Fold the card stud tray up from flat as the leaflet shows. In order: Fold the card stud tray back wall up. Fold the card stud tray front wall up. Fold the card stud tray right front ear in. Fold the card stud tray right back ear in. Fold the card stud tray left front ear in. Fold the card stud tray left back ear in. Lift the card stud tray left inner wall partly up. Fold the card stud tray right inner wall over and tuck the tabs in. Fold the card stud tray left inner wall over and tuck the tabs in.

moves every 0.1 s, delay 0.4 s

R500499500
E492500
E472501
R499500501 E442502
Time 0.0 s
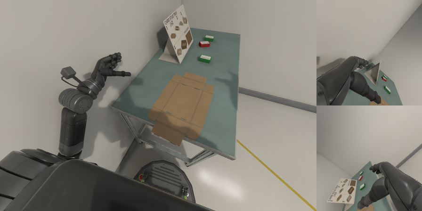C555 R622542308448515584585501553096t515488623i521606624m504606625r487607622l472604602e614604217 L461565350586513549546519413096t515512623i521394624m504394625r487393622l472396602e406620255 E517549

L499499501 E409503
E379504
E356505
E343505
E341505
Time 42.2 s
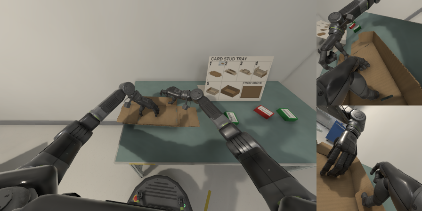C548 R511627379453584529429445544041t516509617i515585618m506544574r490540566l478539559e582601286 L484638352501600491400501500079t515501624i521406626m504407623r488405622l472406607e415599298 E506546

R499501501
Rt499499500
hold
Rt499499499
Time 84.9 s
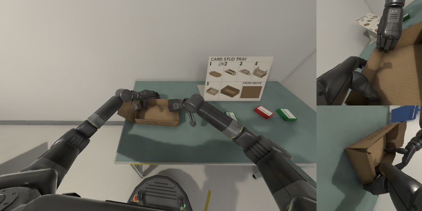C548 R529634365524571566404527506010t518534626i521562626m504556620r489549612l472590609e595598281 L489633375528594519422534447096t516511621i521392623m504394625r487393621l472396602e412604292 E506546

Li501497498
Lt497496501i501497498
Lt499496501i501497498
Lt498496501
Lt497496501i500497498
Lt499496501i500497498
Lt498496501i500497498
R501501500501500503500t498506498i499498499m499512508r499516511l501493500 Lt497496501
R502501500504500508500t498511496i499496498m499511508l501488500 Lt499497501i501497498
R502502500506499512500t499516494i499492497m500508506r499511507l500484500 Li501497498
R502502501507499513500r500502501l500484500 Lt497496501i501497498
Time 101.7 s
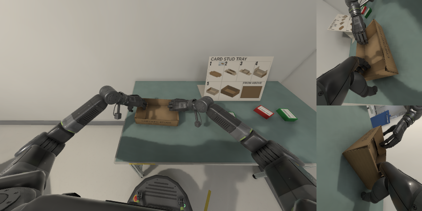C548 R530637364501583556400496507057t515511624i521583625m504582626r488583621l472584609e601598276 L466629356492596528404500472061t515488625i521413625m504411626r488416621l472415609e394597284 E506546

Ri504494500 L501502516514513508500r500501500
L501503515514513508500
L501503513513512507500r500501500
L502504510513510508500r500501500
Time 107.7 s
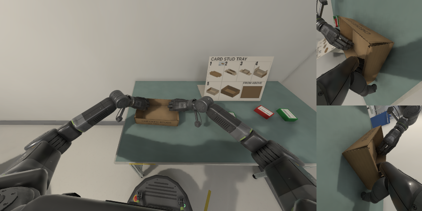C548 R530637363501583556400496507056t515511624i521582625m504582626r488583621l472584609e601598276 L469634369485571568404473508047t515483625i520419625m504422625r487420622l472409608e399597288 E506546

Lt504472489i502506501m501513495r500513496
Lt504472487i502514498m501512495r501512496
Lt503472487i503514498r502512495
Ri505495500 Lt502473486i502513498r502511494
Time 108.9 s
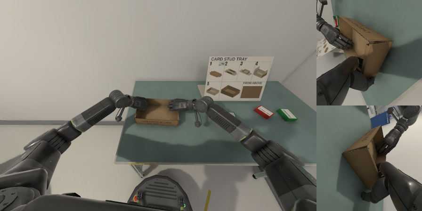C548 R530637363501583556400496507056t515511624i521581626m504582626r488583621l472584609e601598276 L468634370485571569404473508015t519461622i524427626m504434623r487443616l472412609e399597288 E506546

hold
Lt497491499i497506501m500509498r502511494
Lt498489498i498506501m500510497
Li498505500r501510494
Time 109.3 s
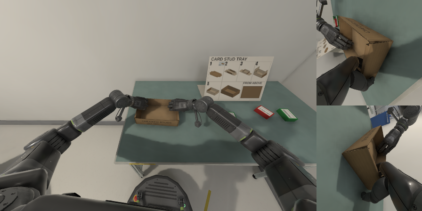C548 R530637363501583556400496507056t515511624i521582625m504582626r488583621l472584609e601598276 L468634370485571569404473508014t519460622i524428626m505435623r487444616l472412609e399597288 E506546

Ri504496501 L501501500t499485496i499502500m500506498r501507496
Ri504495501 Lt499485496
Lt499486496i499502500
Lt499486496m500506498
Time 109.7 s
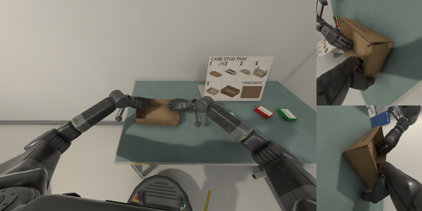C548 R530637363501583556400496507057t515511624i521583625m504582626r488583621l472584609e601598276 L469634369485571568404473508014t518464625i522431627m504438623r488447615l472412609e398597288 E506546

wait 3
L499501501499499494500t499493498i500501500m500503499r500503498
L498502501499499489500t501500500i501500500m501500500r500501500
L498502501499500485500t500501500i500499500m500499500r500499500
L497502501499500487500t500501500i500498500m500498500r500499500l500499500
Ri504495500 L499501501500500498500t500501500i499497500m500497500r500498500l500498499
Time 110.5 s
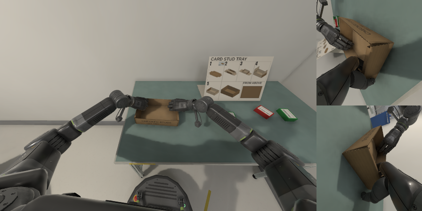C548 R530637363501583556400496507057t515511624i521583625m504582626r488583621l472584609e601598276 L469634369486572568404473508014t517464625i521432627m504439623r488447614l472412609e398597288 E506546

L501500501501500510500t500502500i500496500m500497500r500498500l500497499
L503500501501500518500t499511499i500495499m500490501r500492503l500493497
L504499501501499519500t499515499i500492499m500485502r500482505l500488495
L503499501501499513500t499513499i500493499m500486502r500484505
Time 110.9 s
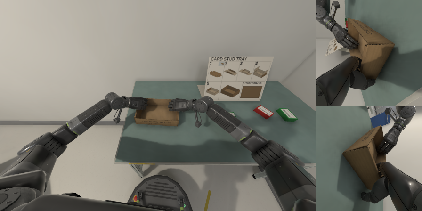C548 R530637363501583556400496507057t515511624i521582625m504582626r488583621l472584609e601598276 L469635369498574567401490508018t517467626i521430627m504437623r488444615l472411609e396598284 E506546

Ri505495501 Lt499507499i501494499m500493501r500487503
L500501500500500501500m500499500r500494501
Lm500503500r500499501l500501501
Lm500504500l500502501
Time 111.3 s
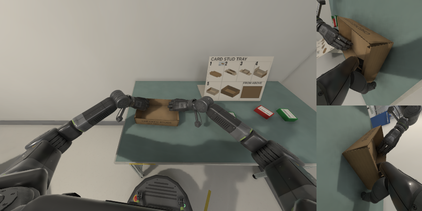C548 R530637363501583556400496507056t515511624i521582625m504582626r488583621l472584609e601598276 L469634369481571568406468507039t516478625i520425626m504424625r488430619l472403606e399597288 E506546

Ll500503501
Lt501485500i500499500m500507501r499508501l500502501
Lt501480499m500511498r498513497
Lt503472493i500504501m500513496r499513497
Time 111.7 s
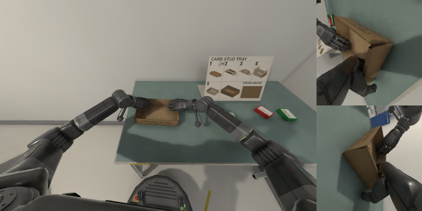C548 R530637363501583556400496507056t515511624i521582626m504582626r488583621l472584609e601598276 L469634369480570569406466507045t516482624i521422625m504422625r488423621l472400605e400597289 E506546

Ri505496500 Lt504472490i502506501m500512495r501512496
Lt505473488m501512495r501512495
Lt504473488m501512495r501512495
Lt503473487r501511494
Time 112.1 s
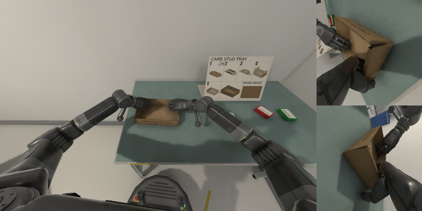C548 R530637363500583556400496507056t515511624i521582626m504582626r488583621l472584609e601598276 L469634369480570569406466507025t516467624i520422625m504431625r486433620l472403606e400597289 E506546

Lr502511494
Li500501501
Li500501501m500509496
hold
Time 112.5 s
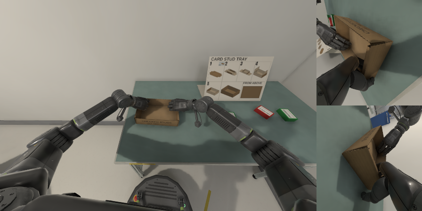C548 R530637363501583556400496507056t515511624i521582625m504582626r488583621l472584609e601598276 L468634370480570569406466507016t518461623i522426626m504434623r487444616l471403606e400597289 E506546

L503502499
hold
Lt497497500i499505499m500507501
Lt498490498i500507500m501511494r501511494
Lm501510494r501509494
Lt500486496i500505500m501507495r501506496
Lt500486496i499505499m500505498
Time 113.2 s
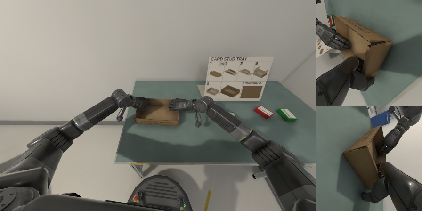C548 R530637363501583556400496507056t515511624i521582625m504582626r488583621l472584609e601598276 L468634370480570569406466507014t518461623i522428627m504436622r488445616l471403606e400597289 E506546

Lt500486497i499506499
Lt500487497i500506499
hold
hold
hold
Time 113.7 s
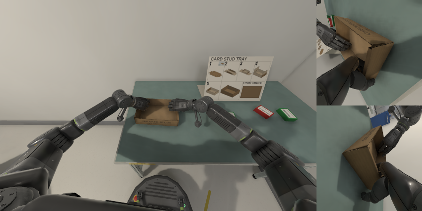C548 R530637363501583556400496507057t515511624i521583625m504582626r488583621l472584609e601598276 L469634369480570569406466508014t517466625i521433627m504440621r489450613l472403606e400597289 E506546

Lt502476490i500508499m501511493r501510493
Lt502475489i500510498
Lt502476490
Li499506499
hold
Lt501478491i500504499r501508495
Li500505499m500507496
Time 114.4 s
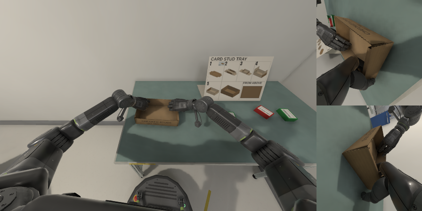C548 R530637363501583556400496507056t515511624i521582625m504582626r488583621l472584609e601598276 L469634369480570569406466508008t518464625i522437627m505444619r489451612l472403606e400597289 E506546

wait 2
L500501500502500493500t498496499i499506498m500489508r499485510l501503501
L499502500503501486500t499491497i499509497m500490507r499486509l501508503
L498502500504501482500t500486495i499511496m500493505r499490507l500513503
L498502501505501482500r500498501l500516502
L499502501505501482500t502486495l500516500
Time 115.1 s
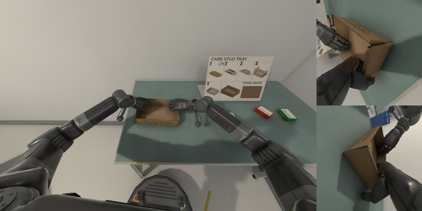C548 R530637363501583556400496507056t515511624i521582625m504582626r488583621l472584609e601598276 L469635369480570569406465507005t517463624i522440627m504446617r489452612l472403606e400597289 E506546

L499503501506501483500l500516500
L500505502508501488500l500516500
L500507502510501494500i499510497l500515500
L501510502510500499500
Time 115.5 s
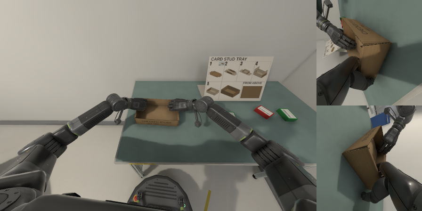C548 R530637363501583556400496507056t515511624i521582625m504582626r488583621l472584609e601598276 L468635369494569572401484507008t515462624i521442626m504437624r488440621l472418610e395598283 E506546

L501513502508500500500
L501515502
Ri505494500
hold
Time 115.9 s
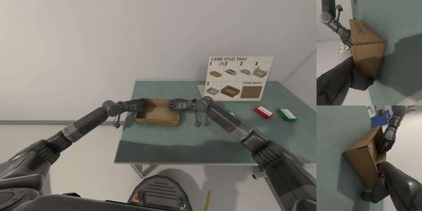C548 R531637364501583556400496507056t515511624i521582625m504582626r488583621l472584609e601598277 L468635370506562578400501508007t516462624i521443626m504438624r488439621l472438610e392600278 E506546

hold
L500501502500500500500
hold
L501501503
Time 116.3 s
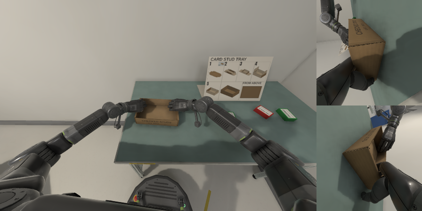C548 R530637364501583556400496508057t515511624i521583625m504582626r488583621l472584609e601599277 L468635371506559580400501506007t516462624i521443626m504438624r488439621l472443609e392601277 E506546

hold
hold
hold
L501500501500500500500
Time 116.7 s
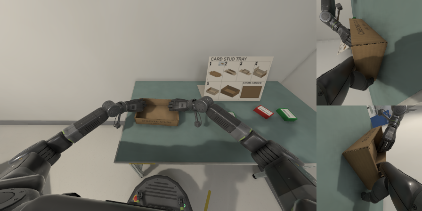C548 R530637364501583556400496507056t515511624i521582625m504582626r488583621l472584609e601599277 L468635370505562578400501506007t516462624i521443626m504438624r488439621l472442610e392600277 E506546

Ri504495501 Lt500487496i499510496
hold
hold
L501500501500500500500
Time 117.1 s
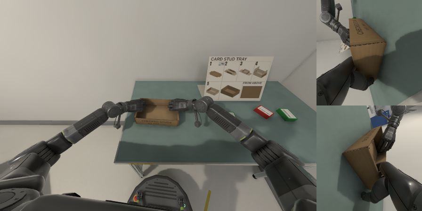C548 R530637364501583556400496507056t515511624i521582625m504582626r488583621l472584609e601598276 L468635370505561579400501506007t516462624i521442626m504438624r488439621l472442610e392600277 E506546

hold
hold
hold
Ri505496500 Lt500491497i500508498
Lt500497499i500502499
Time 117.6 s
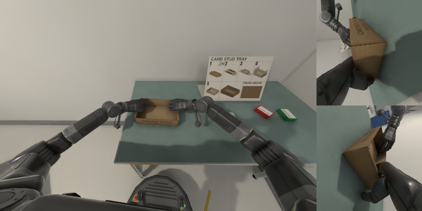C548 R530637363501583556400496507056t515511624i521582626m504582626r488583621l472584609e601598276 L468635370505561579400501506007t516462624i521442626m504438624r488439621l472442610e392600277 E506546

Lt500501500i500499500m500499500r500499500l500499500
Lt500501500m500498500r500498500l500498500
Lt500502500i500498500m500497500r500497500l500497500
Lt500502500i500498500m500497500r500497500l500497500
Lt500508500i500492500m500494501r500494500l500493500
Lt500513500i500488499m500488501r500489501l499487500
Lt499517500i500485499m500484501r500485501l500485500
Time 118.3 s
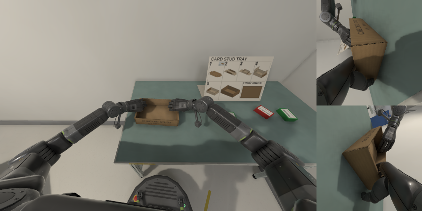C548 R530637363501583556400496507056t515511624i521582625m504582626r488583621l472584609e601598276 L468635370505561579400501506010t516464624i521440626m504436624r488438621l472441610e392600277 E506546

Lt499518500i500484499m500483500r500484501l500484500
Lt500518500i500483500m500482500r500482500l502485500
Lt500513500m500488500l502490499
Lm500495500r500495499
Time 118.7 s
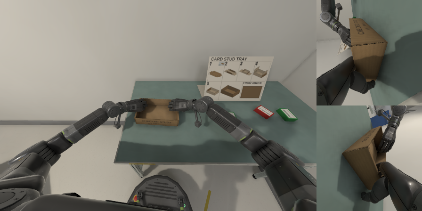C548 R530637363501583556400496507056t515511624i521582625m504582626r488583621l472584609e601598276 L468635370505561579400501506031t516474624i521430626m504426625r488428621l471430610e392600277 E506546

Ri504496500 Lm500501500r500501500l500496499
Lm500503500
Lm500504500
hold
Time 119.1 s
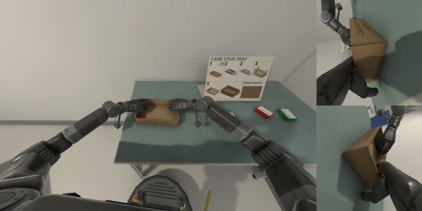C548 R530637363501583556400496507056t515511624i521582625m504582626r488583621l472584609e601598276 L468635370505561579400501506068t515493625i521412626m504407625r488410622l473412610e392600277 E506546

hold
L502493499499501501500
R504510497 L503483497498502501500
R503491498 L502466495495501500500
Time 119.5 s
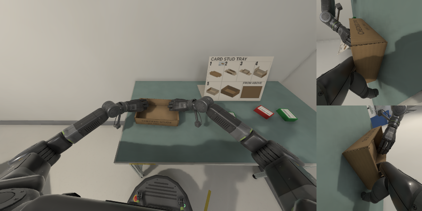C548 R530637363501583556400496507056t515511624i521582625m504582626r488583621l472584609e601598276 L468635370505561579400501506070t515496624i521411626m504410625r488410622l473410609e392600277 E506546

R502469498 L499455493493498499500
R501450499500502498500 L496456490493492495500
R501445497502505500500i498502500 L493467488496487492500
R503457492504510503500i496504500 L491478488498484490500
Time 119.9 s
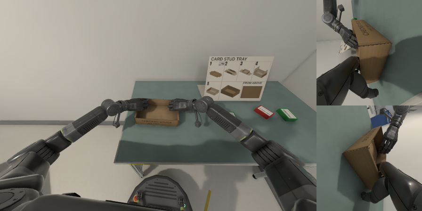C548 R531637363501583556400496507057t515511624i521583625m504582626r488583621l472584609e601598276 L469631369506563577400500507070t515496624i521411626m504410625r488411622l473409609e392599277 E506546

R505472488506515505500 L491485489499483490500
R507483487507517506500 L491488490500482490500
R507487487508518506500 L491489490501482490500
R507490487508518506500 L491489491501483490500
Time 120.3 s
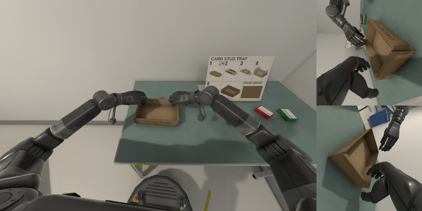C548 R531620362505583556401498511055t515511624i524580625m504582626r488583621l472584609e603593278 L466616365502569573400508495070t515495624i521411626m504410625r488411622l473409609e388595277 E506546

R507491487508518506500 L491489491501483490500
R507491487508518506500 L491488491500483490500
R507490488508518506500 L492489491500484491500
R507491488507518506500 L494493494500489494500
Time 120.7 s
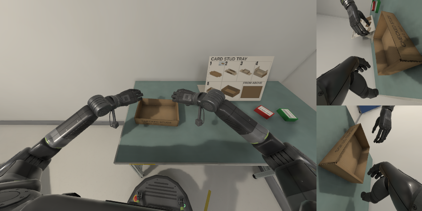C548 R534613358512578561406488533056t515511624i521582625m504582626r488583621l472584609e607595273 L462612361494569572406521472070t515495624i521411626m504411625r488411622l473409609e387599270 E506546

R507491488507517505500 L497497497
R505494492505511503500
hold
R501500500500501500500
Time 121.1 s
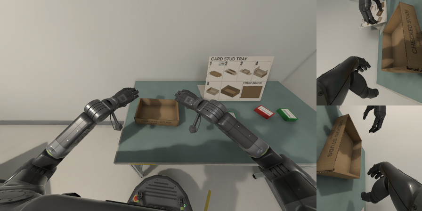C548 R537609353521573565419476553056t515511624i521582625m504582626r488583621l472584609e605603265 L458608358488570570418533453070t515495624i521411626m504411625r488411622l473409609e391607264 E506546

R500500500
hold
hold
L501499499
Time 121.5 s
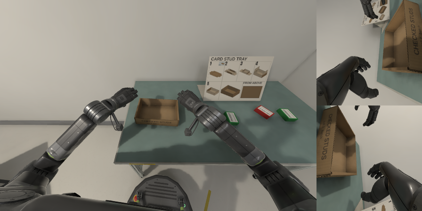C548 R539607351526570566427469561056t515511624i521582625m504582626r488583621l472584609e602609262 L458607358487570570420534451070t515495624i521411626m504411625r488411622l473409609e392609263 E506546

R501499498 L502499498
hold
L501499499
hold
hold
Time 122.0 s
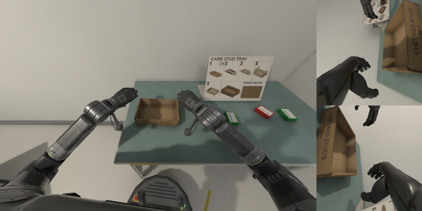C548 R539607351526570566427470561056t515511624i521582625m504582626r488583621l472584609e602609262 L458607358487570570420534451070t515495624i521411626m504411625r488411622l473409609e392609263 E506546

hold
hold
hold
hold
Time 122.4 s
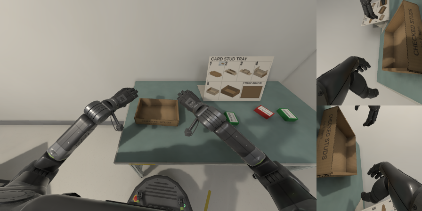C548 R539607350526570566427470561056t515511624i521582625m504582626r488583621l472584609e602609261 L458607357487570570420534451070t515495624i521411626m504411625r488411622l473409609e392609263 E506546

hold
hold
hold
hold
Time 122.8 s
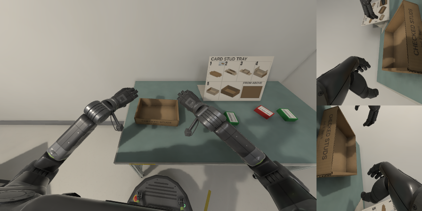C548 R539607350526570566427470561056t515511624i521582625m504582626r488583621l472584609e602609261 L458607357487570570420534451070t515495624i521411626m504411625r488411622l473409609e392609263 E506546

done
